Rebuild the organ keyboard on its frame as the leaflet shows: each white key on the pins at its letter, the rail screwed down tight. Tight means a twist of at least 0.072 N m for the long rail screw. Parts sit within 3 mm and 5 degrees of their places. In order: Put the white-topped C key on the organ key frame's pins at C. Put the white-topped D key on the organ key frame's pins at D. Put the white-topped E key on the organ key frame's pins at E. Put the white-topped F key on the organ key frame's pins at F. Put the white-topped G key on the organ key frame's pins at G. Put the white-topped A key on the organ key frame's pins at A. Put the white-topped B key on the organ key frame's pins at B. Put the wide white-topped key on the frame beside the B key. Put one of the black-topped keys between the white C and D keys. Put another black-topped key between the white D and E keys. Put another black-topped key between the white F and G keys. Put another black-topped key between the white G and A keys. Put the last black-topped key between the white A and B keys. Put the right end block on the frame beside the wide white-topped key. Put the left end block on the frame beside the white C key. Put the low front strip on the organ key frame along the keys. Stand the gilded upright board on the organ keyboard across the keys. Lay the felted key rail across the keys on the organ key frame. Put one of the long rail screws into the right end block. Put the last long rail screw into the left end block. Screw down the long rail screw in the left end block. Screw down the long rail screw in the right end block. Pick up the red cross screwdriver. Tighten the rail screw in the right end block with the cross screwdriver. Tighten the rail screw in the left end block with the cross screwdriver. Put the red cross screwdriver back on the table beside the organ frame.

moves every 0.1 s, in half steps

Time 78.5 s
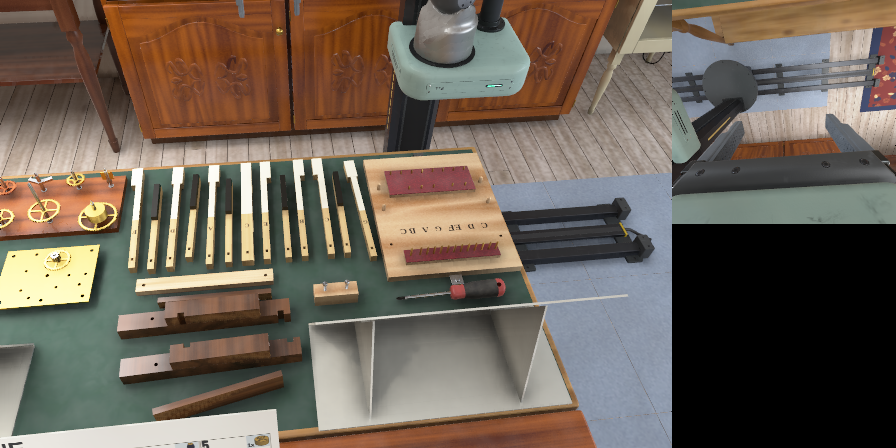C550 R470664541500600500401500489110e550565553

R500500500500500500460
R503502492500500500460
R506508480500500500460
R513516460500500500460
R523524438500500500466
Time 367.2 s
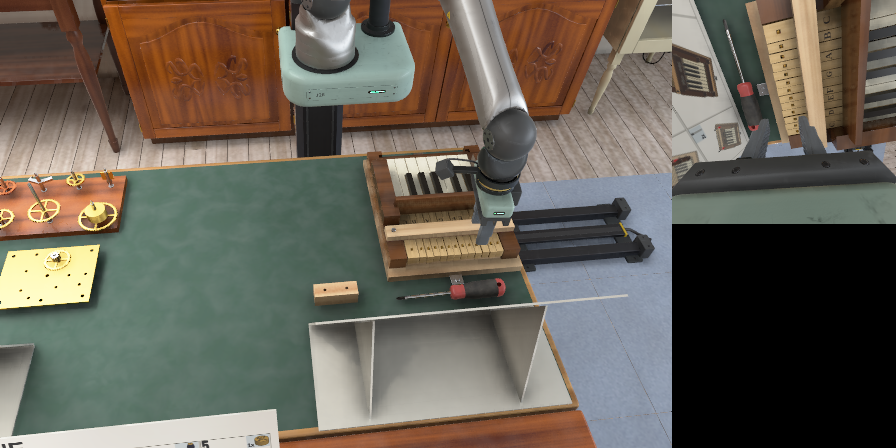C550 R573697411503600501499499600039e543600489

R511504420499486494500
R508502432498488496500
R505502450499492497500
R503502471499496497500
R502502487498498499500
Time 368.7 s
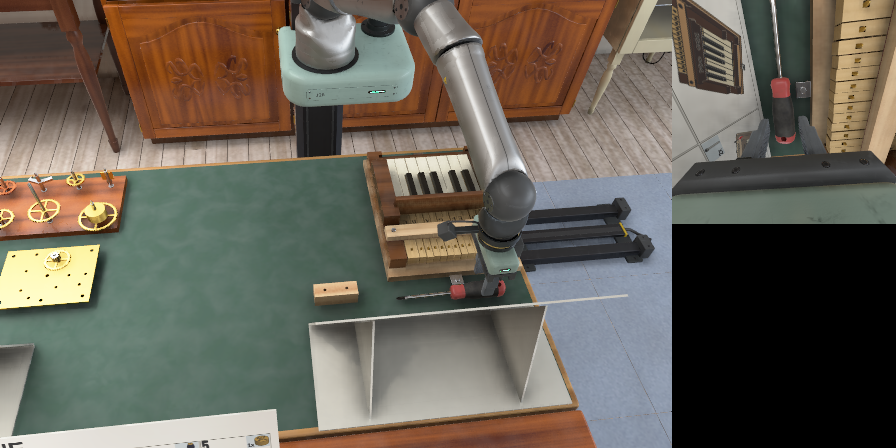C550 R575714396506600501489500599039e543622475

R500546500
R500538500
R500526500
R500514500
hold
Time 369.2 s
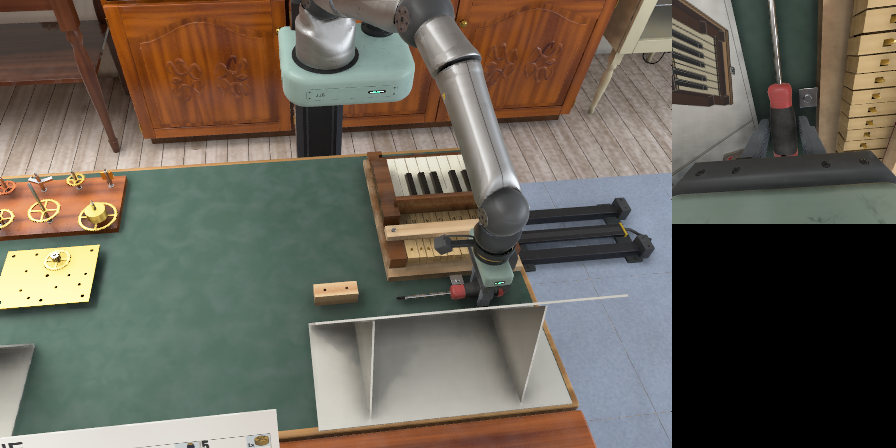C550 R575722396506600501489500599039e544626474

hold
R500498500500500500461
hold
R500500500
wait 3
R500488500
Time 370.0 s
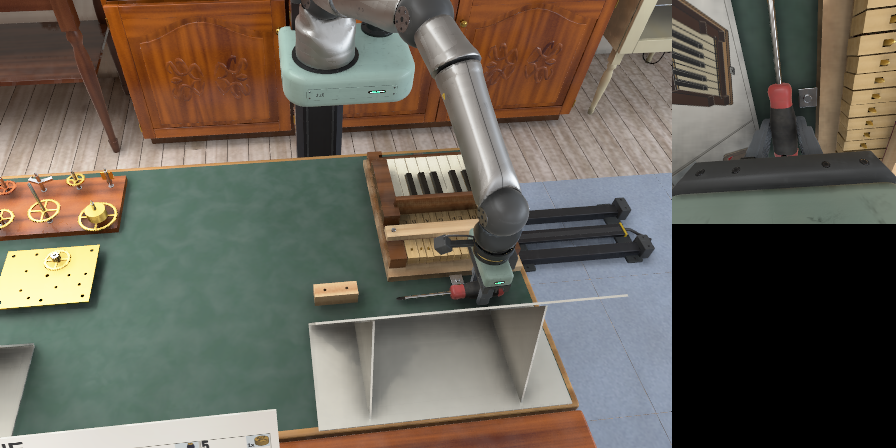C550 R575722396506600501489500599033e544626474

R500470500
R500446500
R499426502501500498500
R498418511502498489500
R496420517505496482500
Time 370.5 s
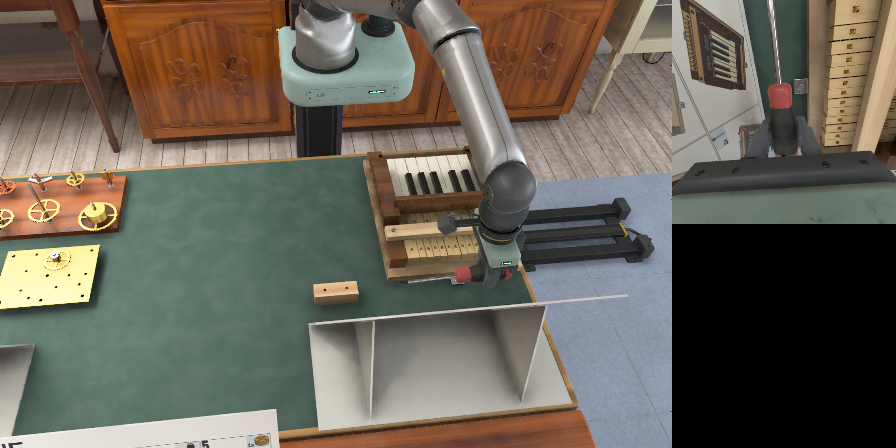C550 R575706397509600501489500599033e541617477

R494426523508496474500
R494432527509494470500
R490434529508494467500
R488438528508494467500
R485440526510494468500
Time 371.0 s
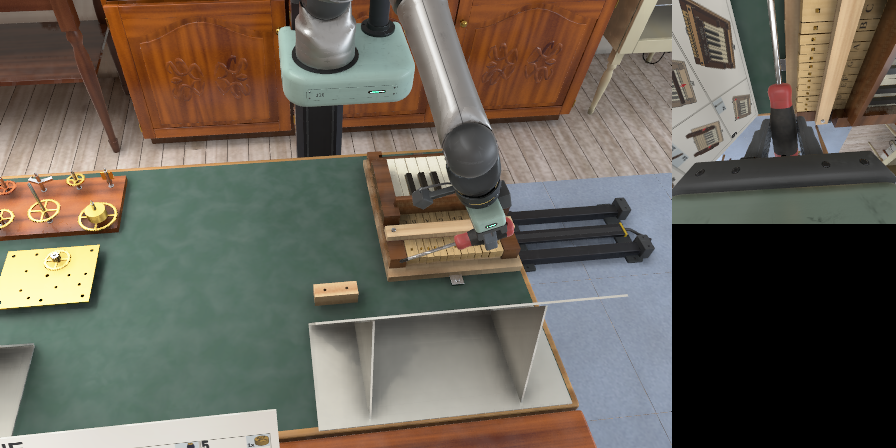C550 R573687405536593509483497598033e526601480

R482442526511494466500
R479448524509494465500
R477452523508494467500
R474456524509494470500
R474460521509494470500
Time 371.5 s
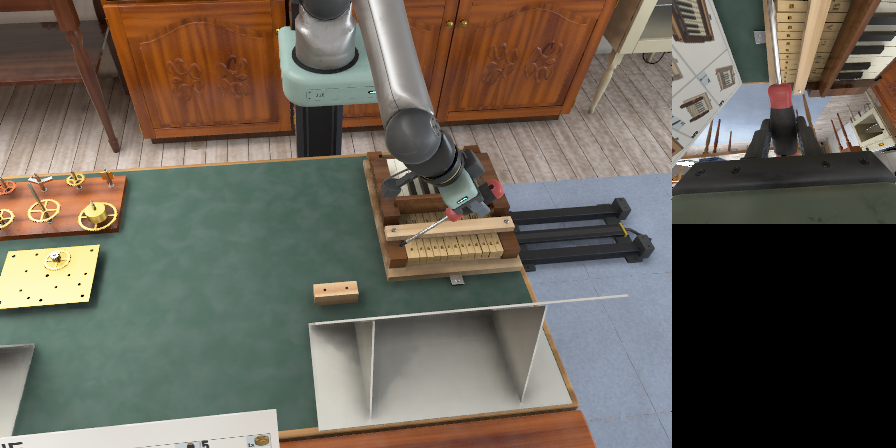C550 R567673411562576520476494597033e511595481

R472468520509494470500
R473472515509496472500
R479480513507496478500
R483488510504496483500
R483490510504498483500
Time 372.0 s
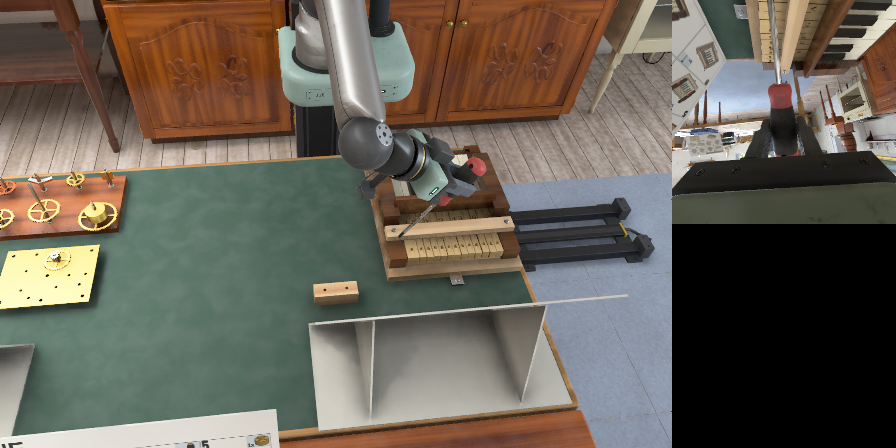C550 R560666415577558527471494595033e500595480

R476488510505496482500
R469488513507494476500
R464488517509494470500
R459490518508496467500
R458494515508496467500
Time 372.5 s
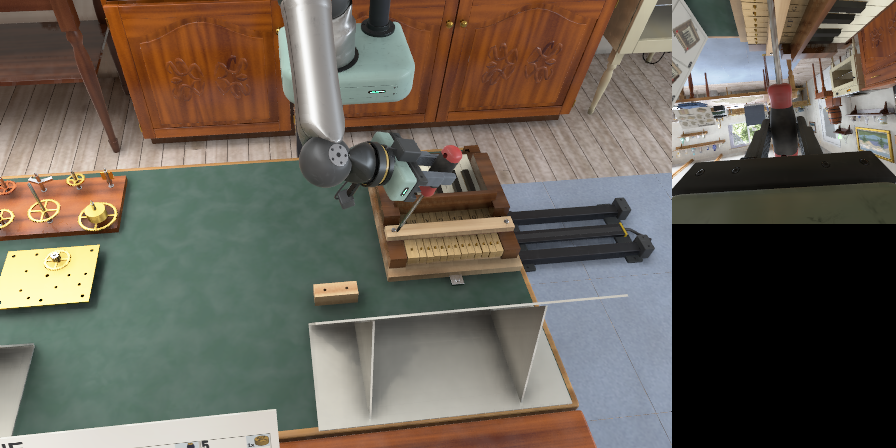C550 R552663419587536534465496594033e490599478

R457500514508494467500
R457504514508492467500
R459508513509494470500
R465508512508496474500
R474506509506496480500
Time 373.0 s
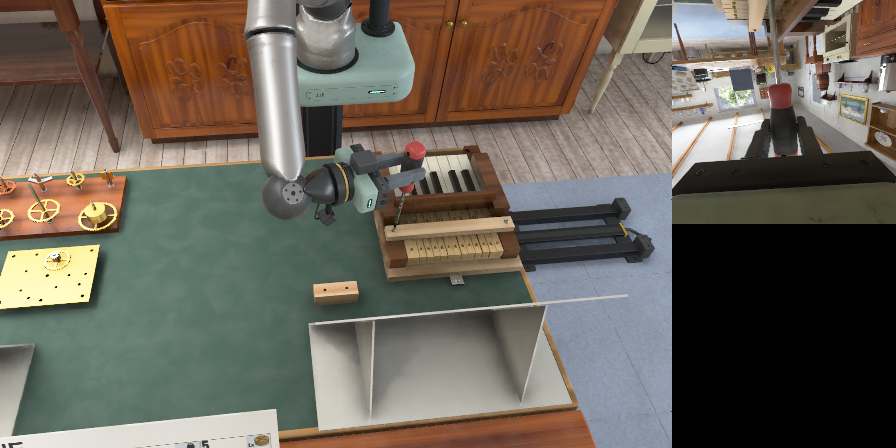C550 R540664423591506540460499592033e479609473

R485504504503496488500
R492502502502498494500
hold
hold
hold
R502506501
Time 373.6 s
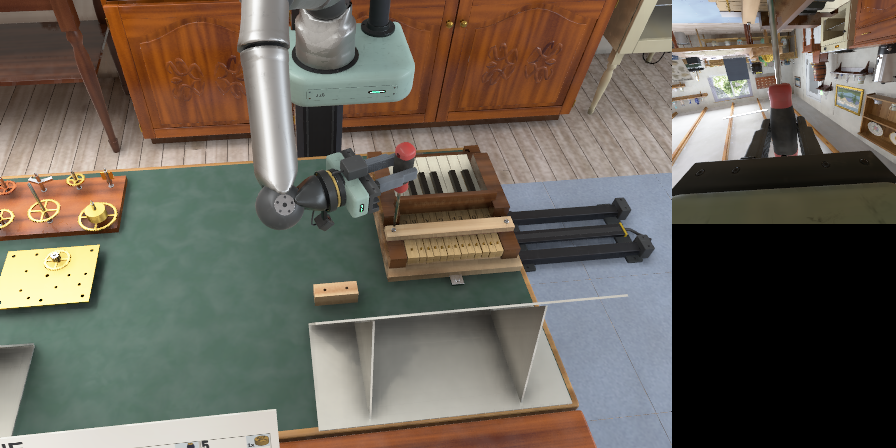C550 R538665423591500542458500591033e477612472

R502514501
R500516500
R500514500
hold
hold
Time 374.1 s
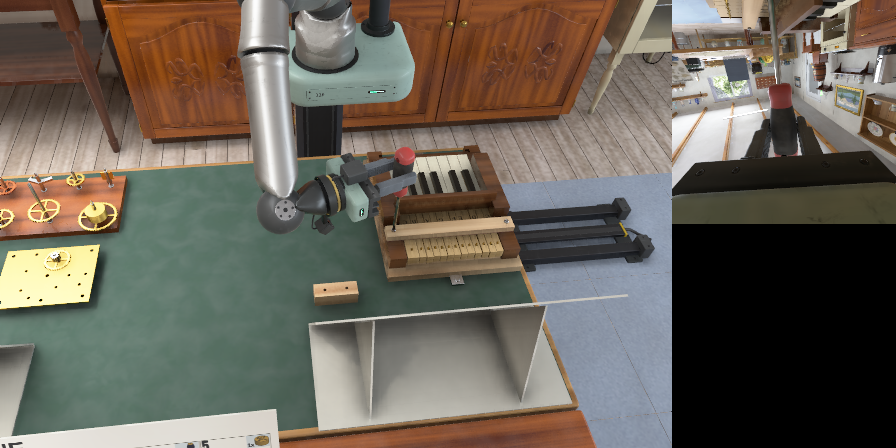C550 R538668424591500542458500591033e477614471

R501504498499508502500
R501504498499516502500
R501504498500524500500
R501504496500532500500
R501504496499536502500
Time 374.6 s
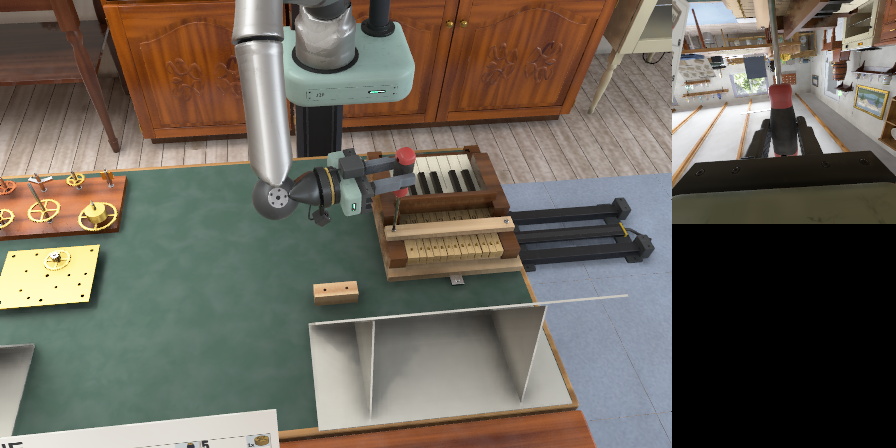C550 R538668423597499525475500597033e474608475

R501502496501536503500
R498502496502534501500
R498502496502534501500
R498502496502536501500
R498502496502536501500
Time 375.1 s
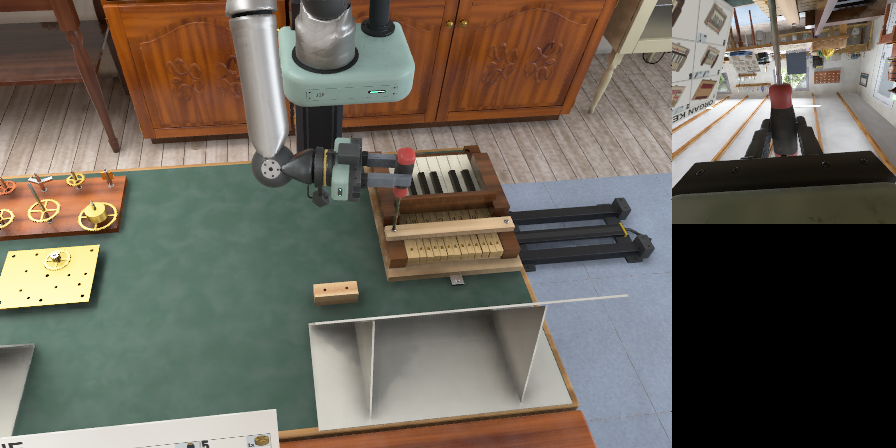C550 R538668422600499491509501600033e471599484

R498502496502534501500
R499502497503534502500
R499502497503536502500
R498502496503536502500
R497502498503528499500
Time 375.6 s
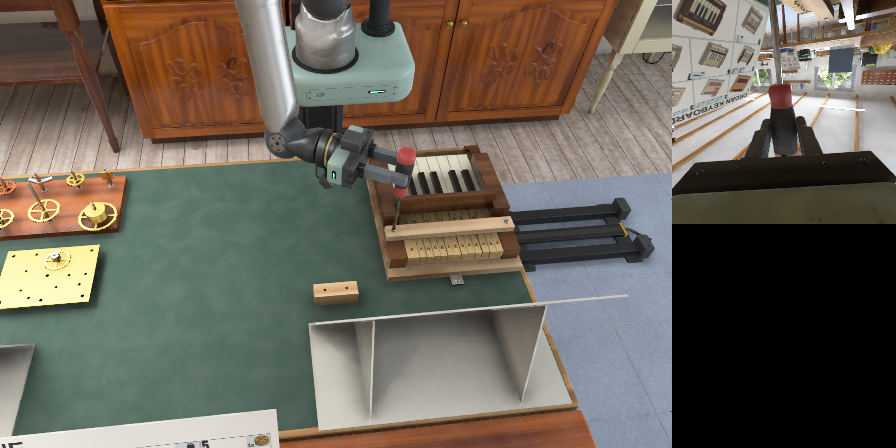C550 R538668421591500459541501591033e471591490

R497502498503520499500
R498502499503512499500
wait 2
R500500500
R500498500
R500496500
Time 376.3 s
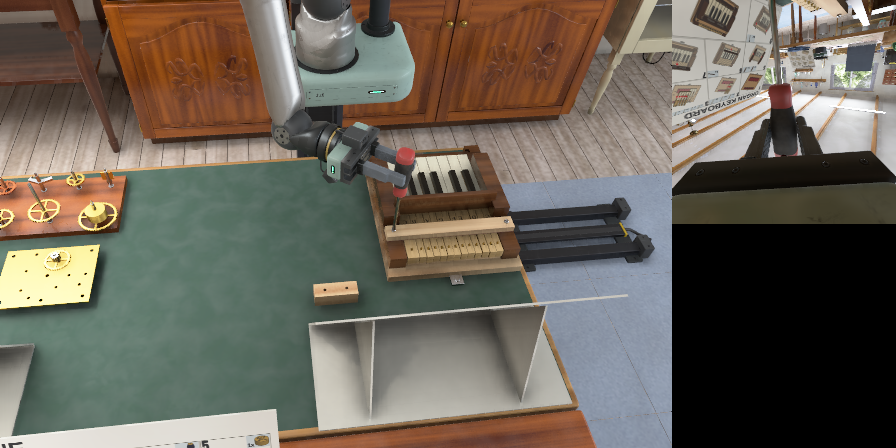C550 R538668421588499452548501588033e471590492

R500492500502502501500
R500490500
R500486500
R502474501
R507476505500498500500
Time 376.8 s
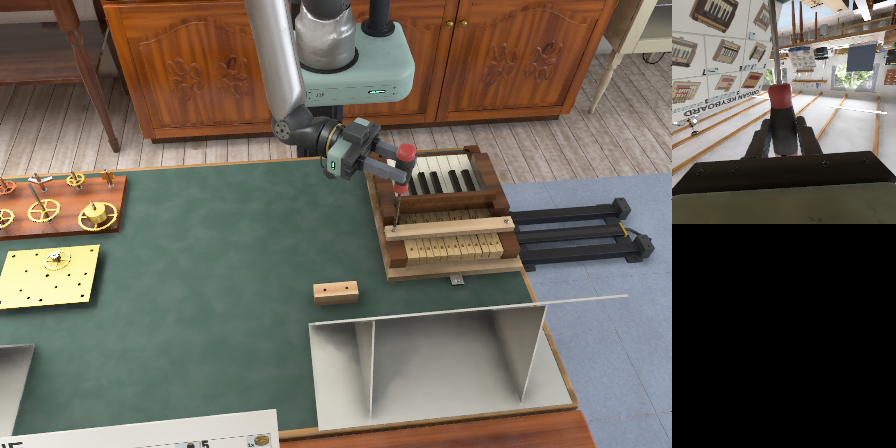C550 R538665421587500451549500587033e472587494

R516486501500490500500
R525492503500482500500
R537496506500476500500
R546496507500470500500
R549496507500468500500
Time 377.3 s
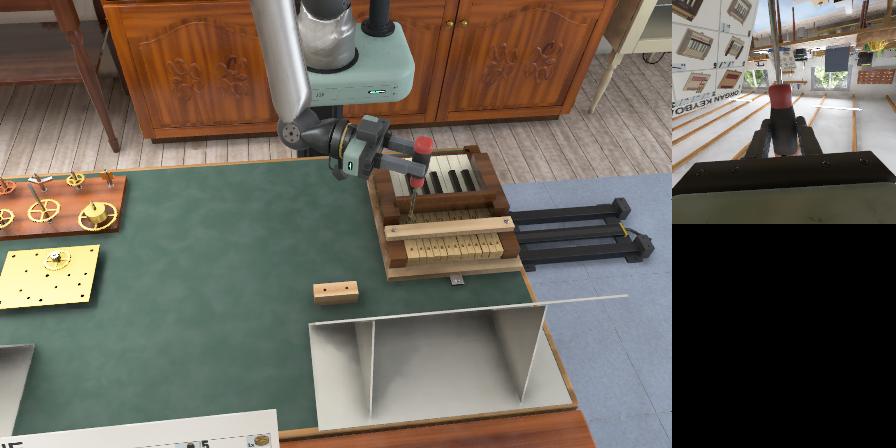C550 R547663422595500468532500595033e475589491

R546496507500470500500
R548496508500470500500
R548498508500470500500
R544498506500472500500
R540498505500476500500
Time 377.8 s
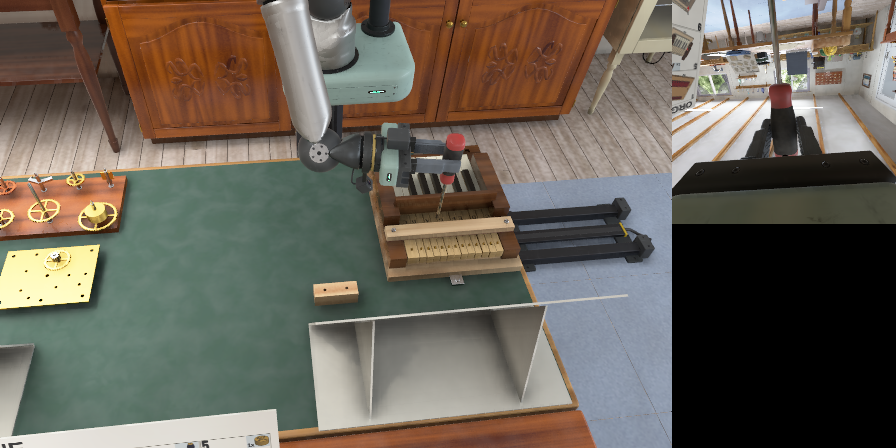C550 R560662425600501497503500600032e480595484

R542500507500474500500
R543500508500472500500
R543502508501472498500
R542502507501474498500
R543502505500472500500
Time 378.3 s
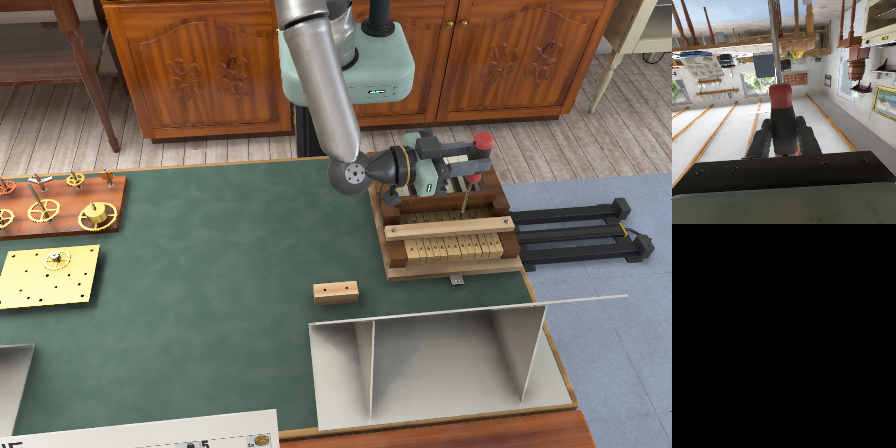C550 R571662427597500522478500597032e487603476

R544502506500470500500
R544506506500472500500
R543506508498474499500
R546504507498472499500
R549506507500468500500
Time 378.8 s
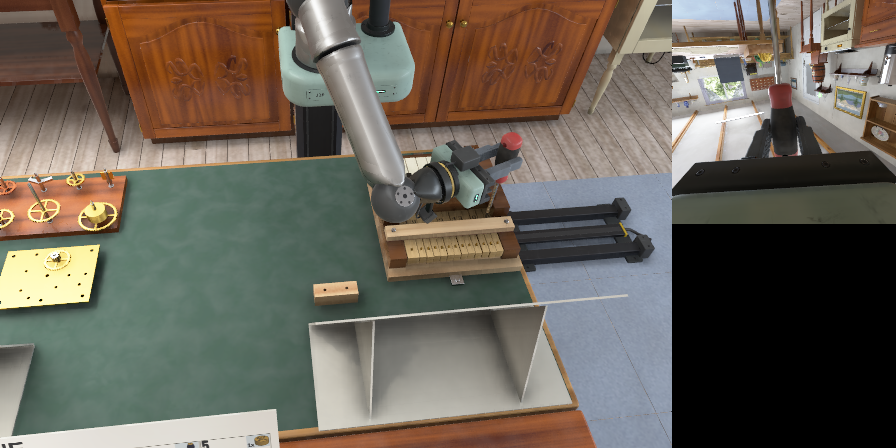C550 R584663429587501549451501587032e498614468

R546508507501468498500
R542506507501472498500
R531504504500482500500
R519504504500490500500
hold
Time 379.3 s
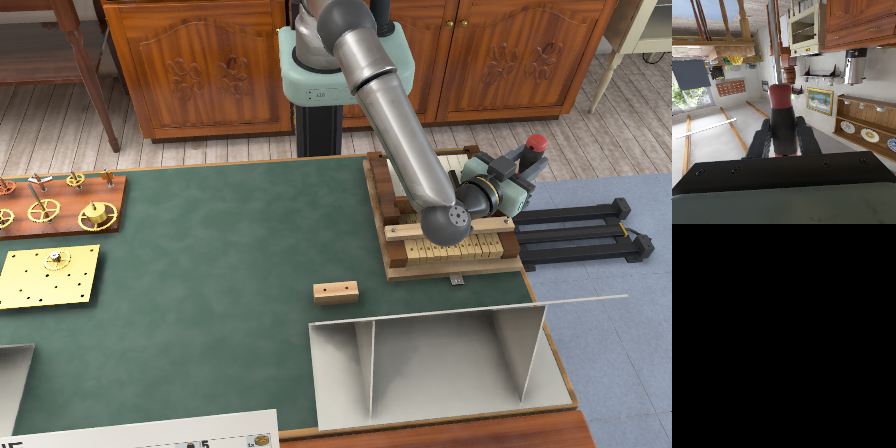C550 R593665430574500567433500574032e511627463

R502500501500498500500
hold
hold
R500506500
R499514502
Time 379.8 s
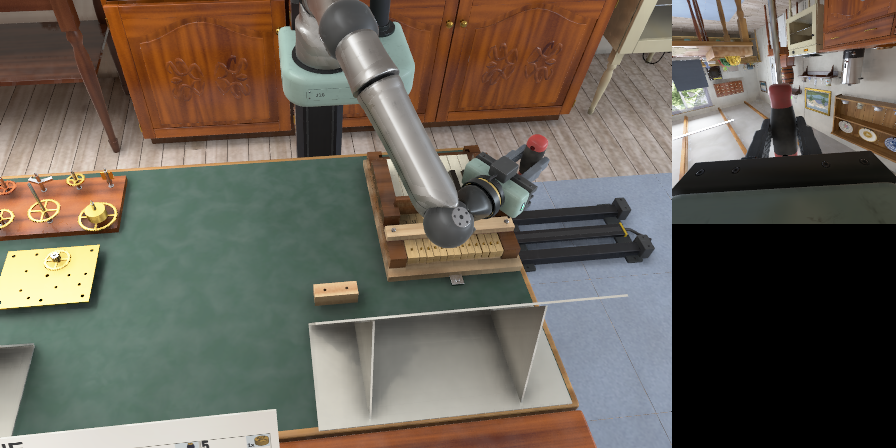C550 R594665431574500567433500574032e511627463

R499516502
R500514500
R500508500
hold
hold
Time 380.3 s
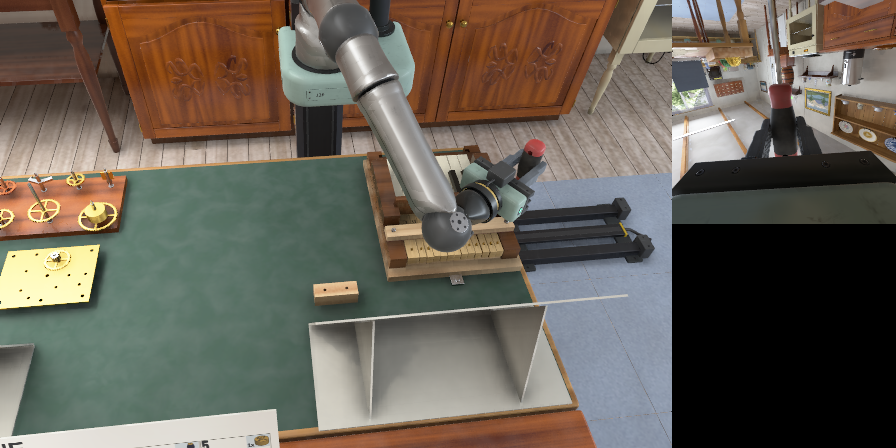C550 R593668431574500567433500574032e511628463

R501502498500506500500
R501502498500516500500
R501502498500526500500
R502502497499532502500
R502502497499534502500
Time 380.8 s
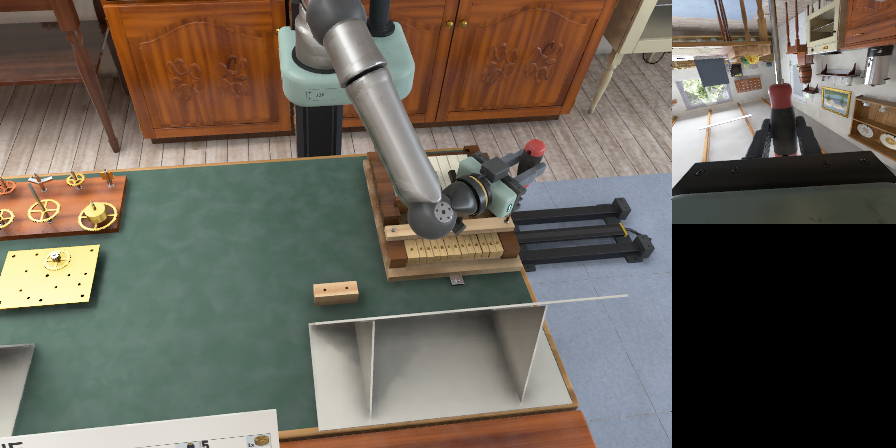C550 R594668431585500553447500585032e505620465

R501502496502534501500
R501502496502534501500
R502502497501534503500
R501502496501536503500
R499502497502536501500
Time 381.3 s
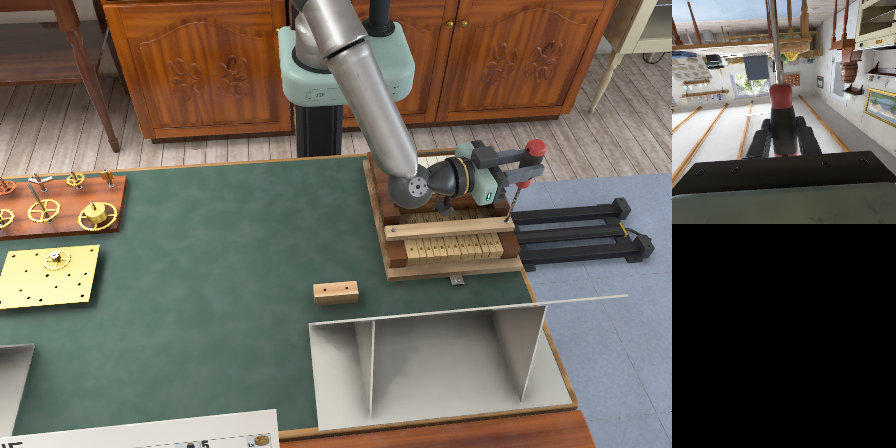C550 R594668430597499523477501597032e496609471

R499502497502536501500
R501502496503536502500
R501500496503536502500
R499500497504534501500
R498500496503528499500
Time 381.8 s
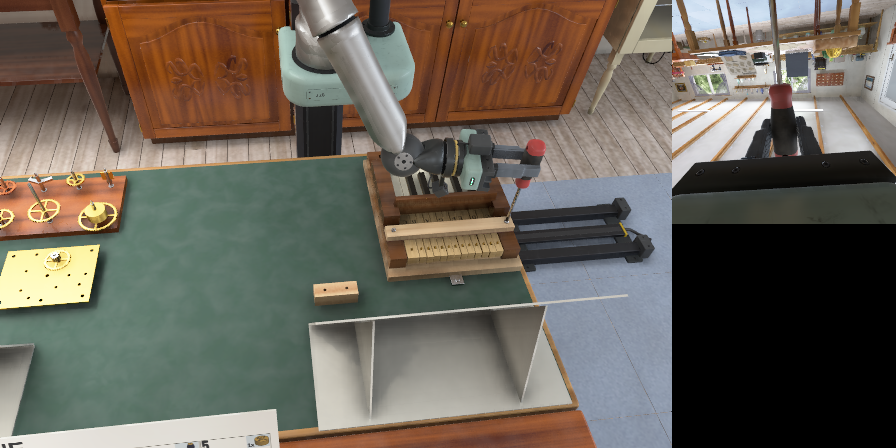C550 R594668429600500490510501600032e491602476

R499502497503522499500
hold
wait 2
R500500500
R500498500
R500496500
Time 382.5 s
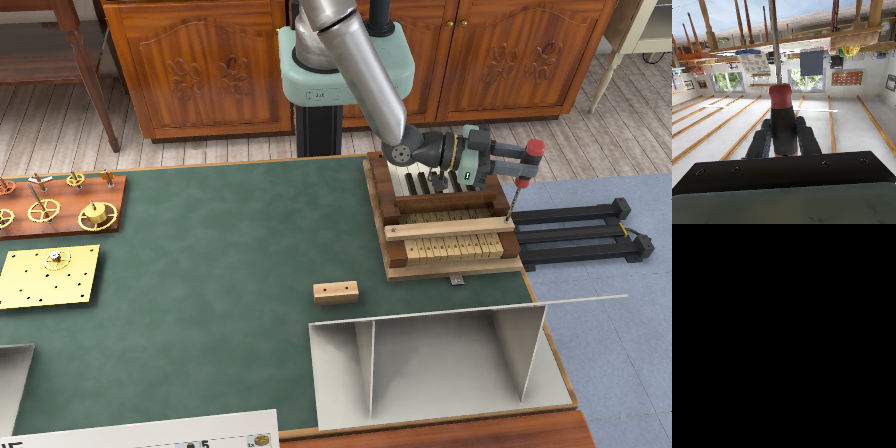C550 R594668428598500482518501598032e491600477

R500492500
R500490500
R500484500
R499474497502502501500
R502464494499502504500
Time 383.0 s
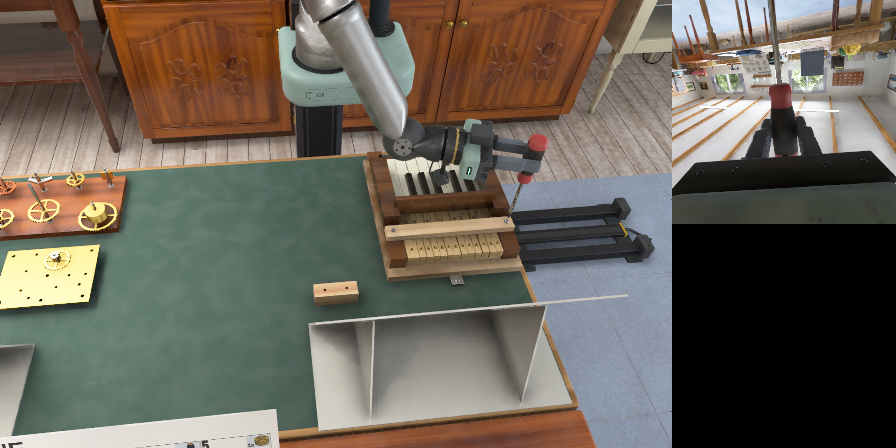C550 R594664428598502481519500598032e491598479

R501482488501498513500
R502492482503496521500
R501494477502496528500
R502496472502494533500
R499498470502494536500
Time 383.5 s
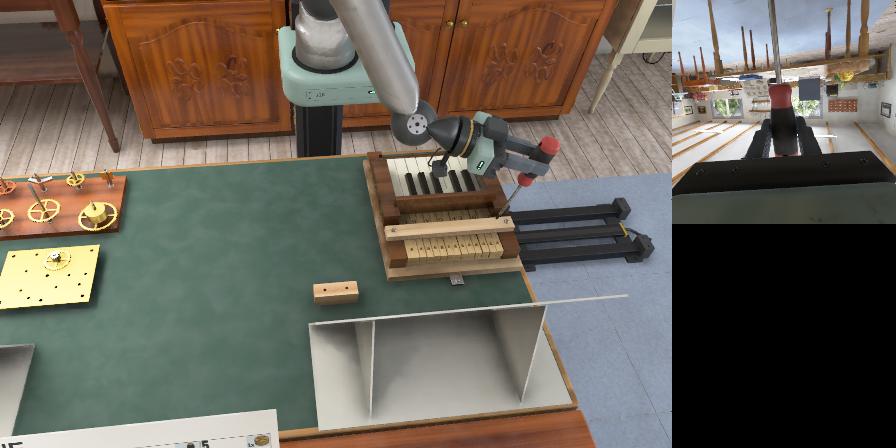C550 R595662422596525486514503599032e496590485

R500502471502496536500
R499506473501496534500
R496512473501496534500
R495514475501496530500
R495514479501496527500
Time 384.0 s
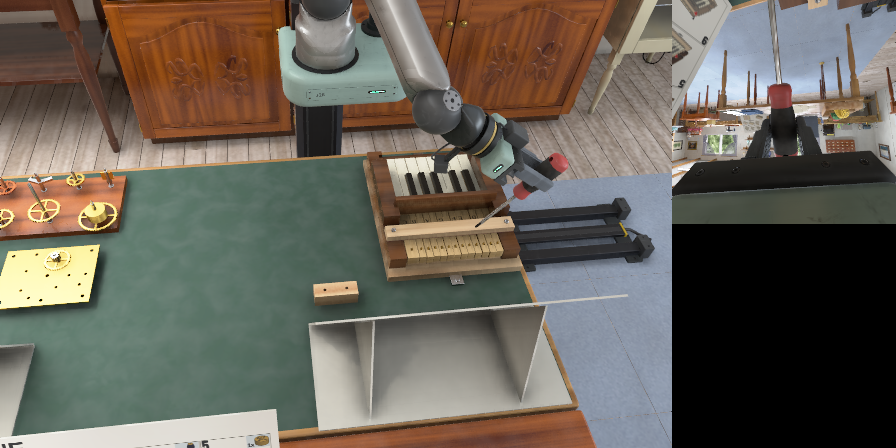C550 R594665415584554490508506599032e506587489

R494516484501496523500
R496516485501496523500
R492526480501496527500
R489534478503496531500
R487538477502496533500
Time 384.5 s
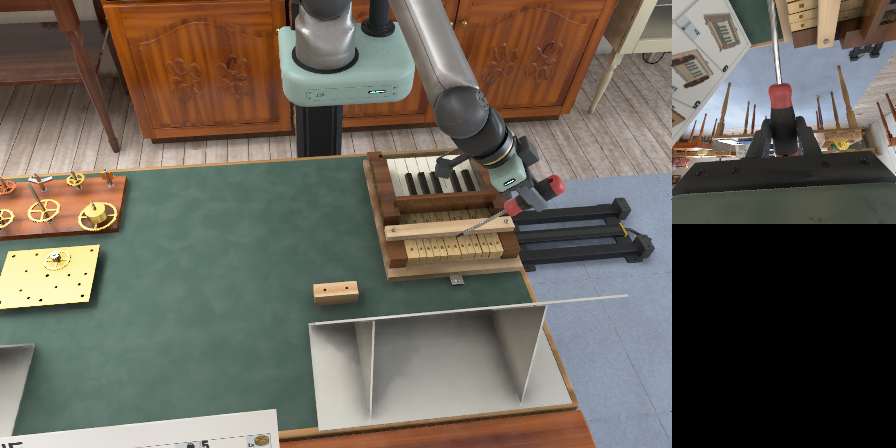C550 R592672409567574494503505600032e517589487

R484542477502494533500
R481548478502494533500
R479552478501496534500
R476556479501496534500
R473560476502494536500
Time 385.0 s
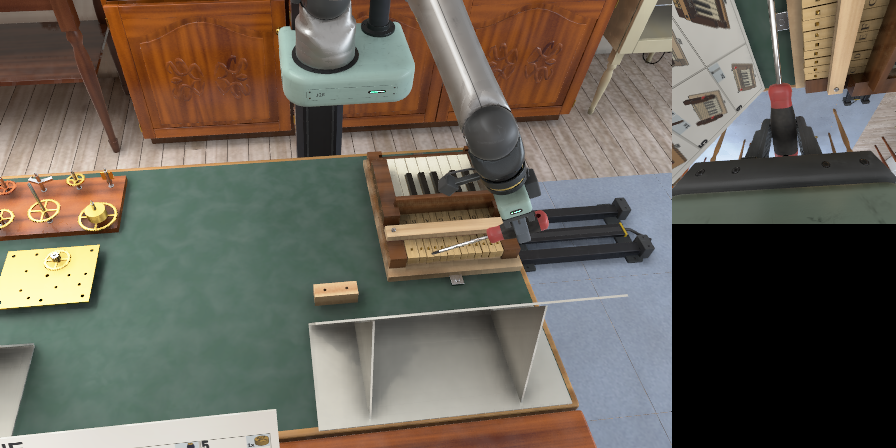C550 R586686403540592498496504600032e529599483

R467566477502494536500
R468566480501494534500
R465566481501494534500
R465572481502496533500
R476580486501498523500
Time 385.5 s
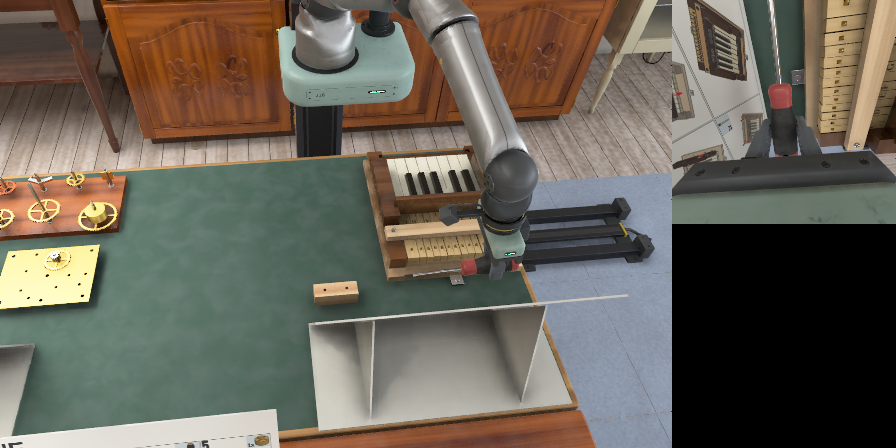C550 R577705397510600501490500600032e540615477

R486582493501498513500
R492570497
R498552499
R500534500
R502522501
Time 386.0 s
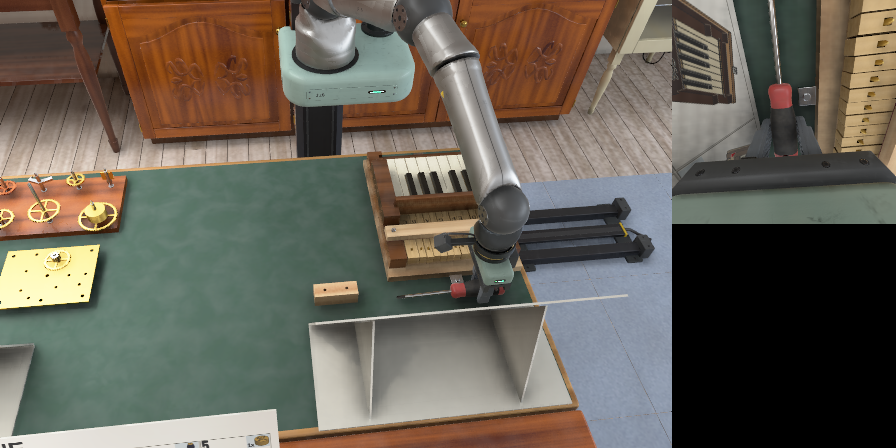C550 R575721396506600501490500599032e543626473

R500512500
R500504500
hold
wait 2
R500500500500500500514
R500500500500500500507
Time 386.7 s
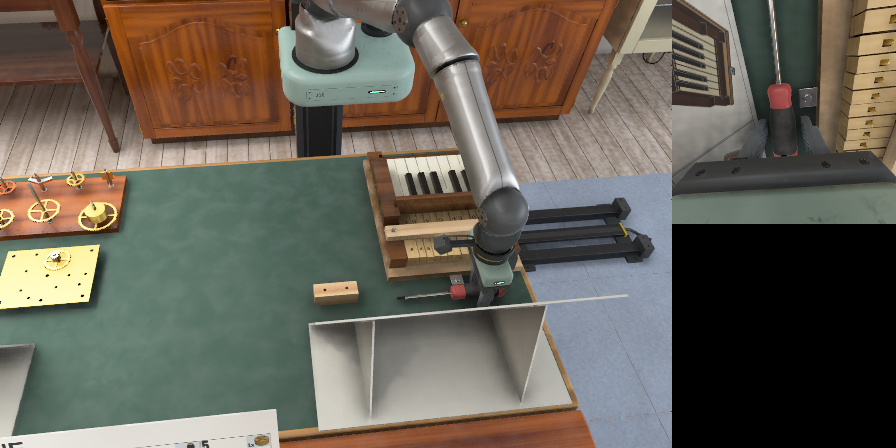C550 R575722396506600501490500599046e543626473

hold
hold
R500498500
R500488500
R500474500
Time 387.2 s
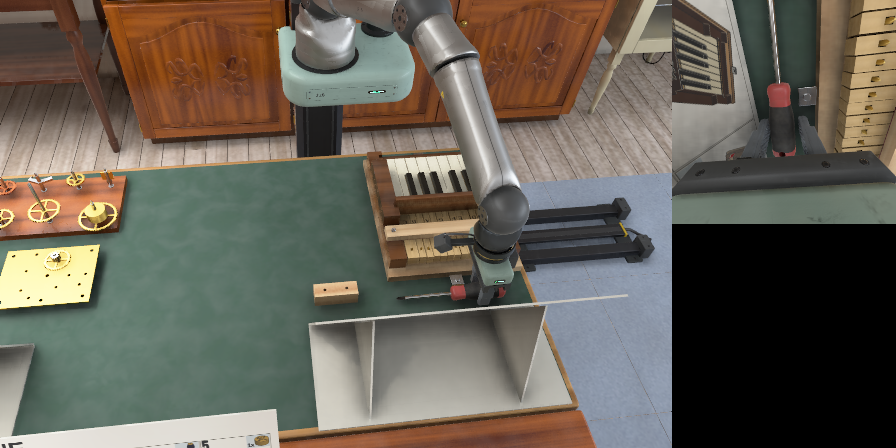C550 R575720396506600501490500599039e543626473

R500450500
R500426500
R500408500
R499402502500500500540
R495402511500500500540
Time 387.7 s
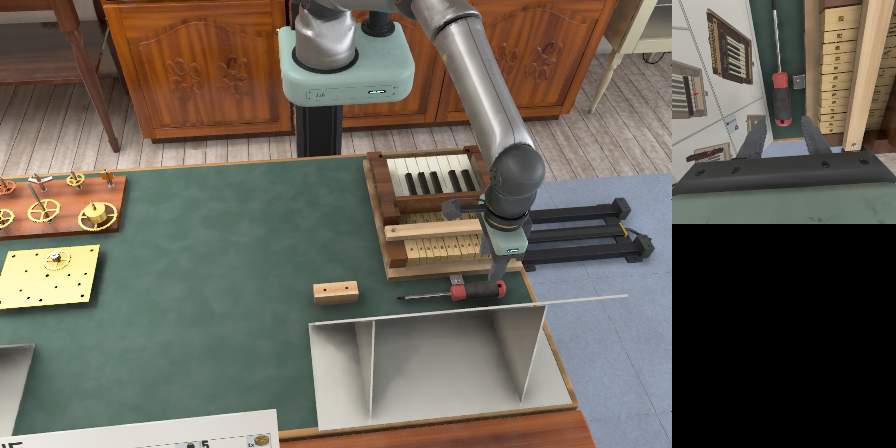C550 R575697397506600500490500599062e541615477

R488408528500500500540
R478426550502500501533
R469442571
R463454582
R462458583
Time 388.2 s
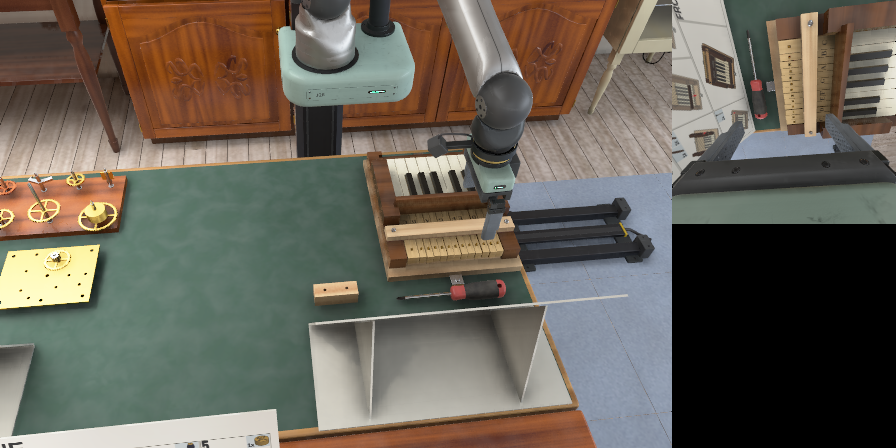C550 R567679414506600501490500599110e536593492

R464464577
R470468569
R478478550
R486486531
R494496513
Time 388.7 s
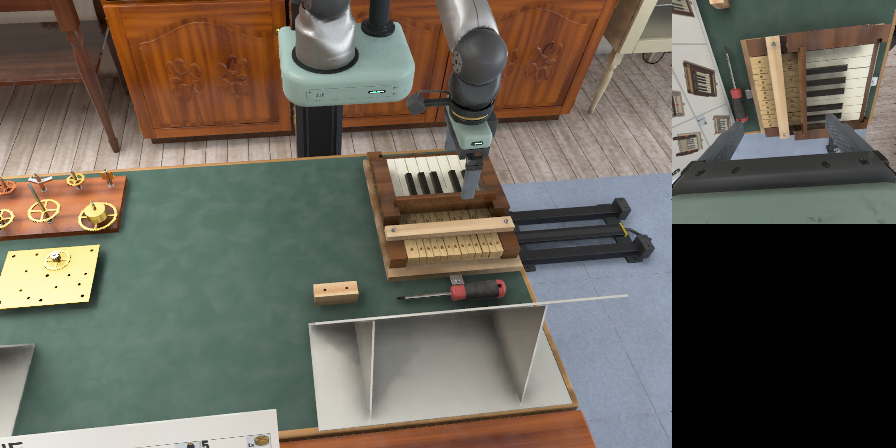C550 R561673428506600501490500599110e530579506

R498498503
hold
hold
hold
hold
